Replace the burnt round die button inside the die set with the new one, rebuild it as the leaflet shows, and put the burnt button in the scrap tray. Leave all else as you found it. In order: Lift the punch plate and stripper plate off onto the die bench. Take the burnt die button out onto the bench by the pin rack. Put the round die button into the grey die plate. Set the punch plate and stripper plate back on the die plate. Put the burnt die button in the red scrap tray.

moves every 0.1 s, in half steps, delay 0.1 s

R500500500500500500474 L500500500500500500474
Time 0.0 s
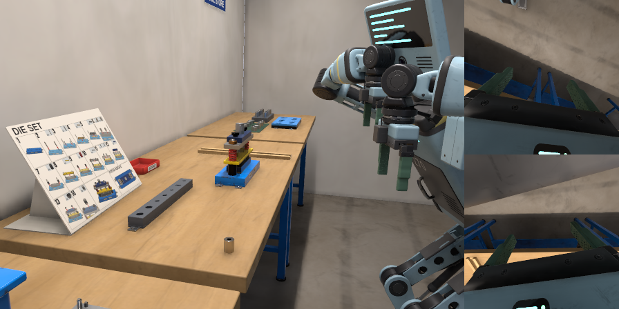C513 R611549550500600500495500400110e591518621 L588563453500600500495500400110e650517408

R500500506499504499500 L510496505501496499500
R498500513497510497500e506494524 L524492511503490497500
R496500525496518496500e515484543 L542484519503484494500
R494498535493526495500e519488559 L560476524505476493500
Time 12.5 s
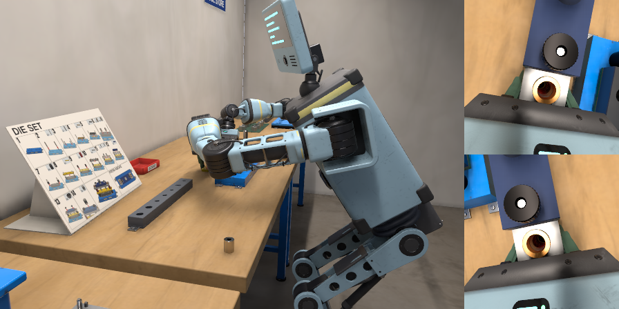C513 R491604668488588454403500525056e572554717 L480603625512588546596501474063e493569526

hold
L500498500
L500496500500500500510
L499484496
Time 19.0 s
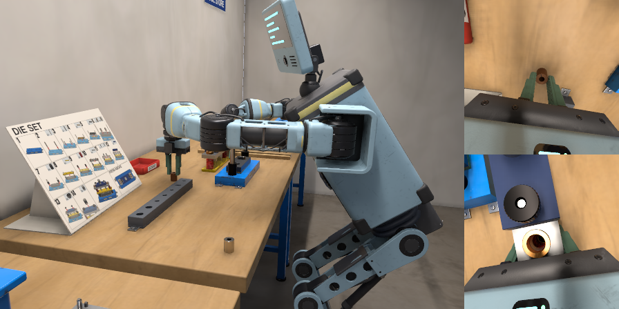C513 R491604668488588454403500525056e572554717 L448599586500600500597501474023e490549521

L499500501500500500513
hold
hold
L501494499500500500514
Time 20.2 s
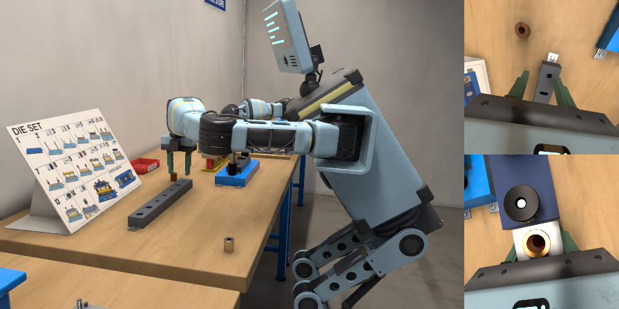C513 R491604668488588454403500525056e572554717 L458592560499600500597501474050e492545490

L538494400
L538492400
L541490400
L541490400
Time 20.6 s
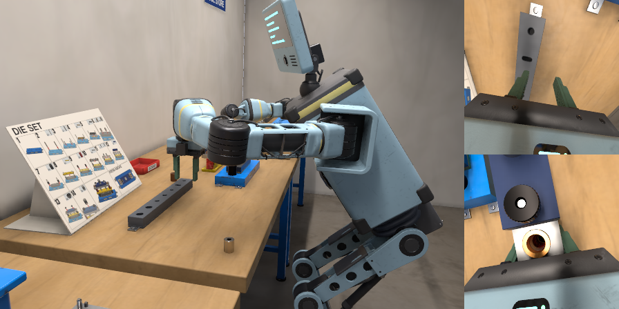C513 R491604668488588454403500525056e572554717 L467590538499600501597501474050e501546469

L538492400
L538492400e567496416
L539494398e574496421
L539494398e578498428
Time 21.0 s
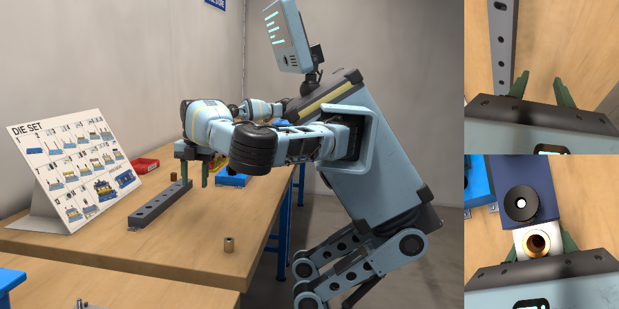C513 R491604668488588454403500525056e572554717 L475589515499600500597501474050e516546450

L538494400
L536492401
L535490402
L538490400
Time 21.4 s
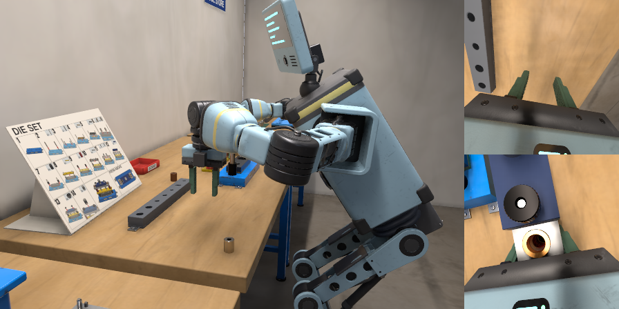C513 R491604668488588454403500525056e572554717 L484587493499600501597501474050e535547437

L539492398
L538496397
L536500401
L536508404
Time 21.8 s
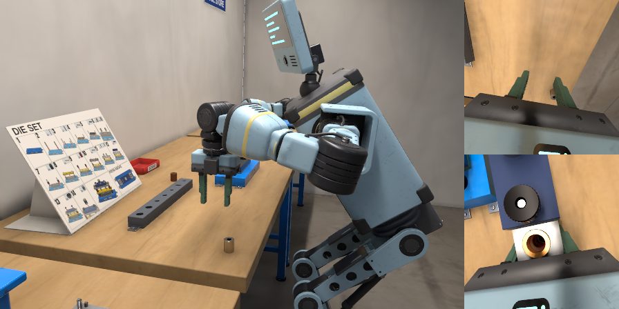C513 R491604668488588454403500525056e572554717 L492586471499600501596501474050e556548429

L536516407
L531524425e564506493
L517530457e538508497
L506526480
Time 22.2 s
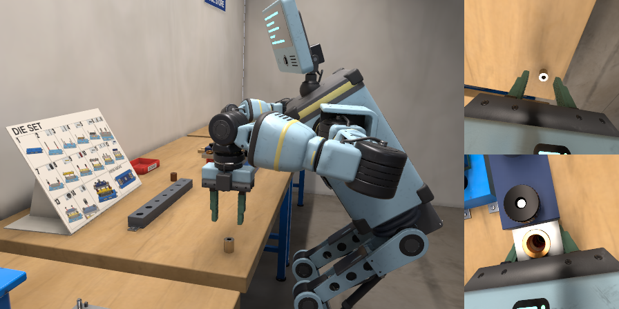C513 R491604668488588454403500525056e572554717 L499591455499600501596501474050e570549428

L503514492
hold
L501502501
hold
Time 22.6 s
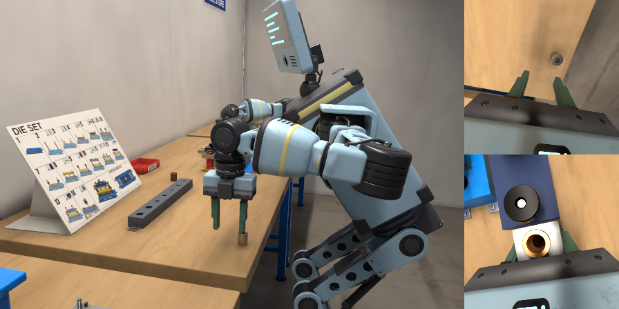C513 R491604668488588454403500525056e572554717 L499593454499600500597501474050e571549428

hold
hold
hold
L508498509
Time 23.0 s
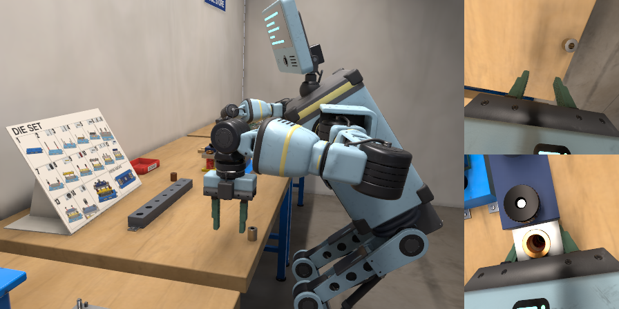C513 R491604668488588454403500525056e572554717 L499593454500600500597501474050e571549428

L520498519
L534498531499500499500
L542498537
L538498533
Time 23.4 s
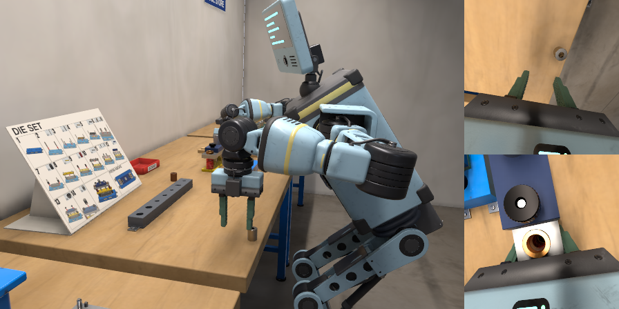C513 R491604668488588454403500525056e572554717 L506593460500600499597500474050e575549428

L529498525
L515498516
hold
L500500500
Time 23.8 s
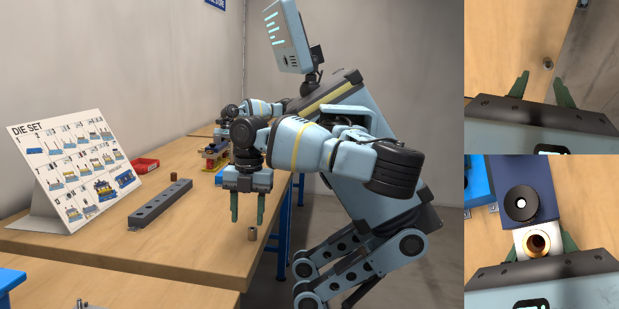C513 R491604668488588454403500525056e572554717 L510593464500600500597500474050e577549428

hold
L501500501
L508502509
L515502516
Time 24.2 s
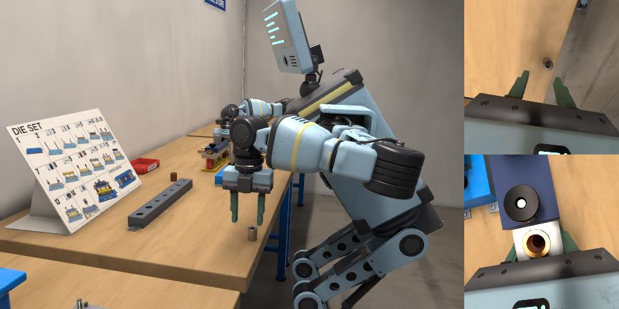C513 R491604668488588454403500525056e572554717 L510593464500600500597500474050e577549428

L518502522e503508500
L516504520
L509502513
hold
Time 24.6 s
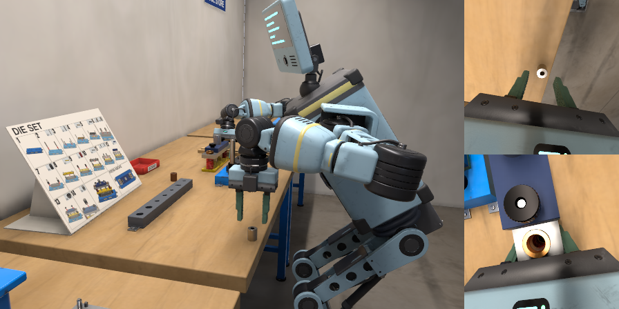C513 R491604668488588454403500525056e572554717 L513593468500600500597500474050e578550428

L501500501
hold
L500502500500500500494
L500514500
L501528501
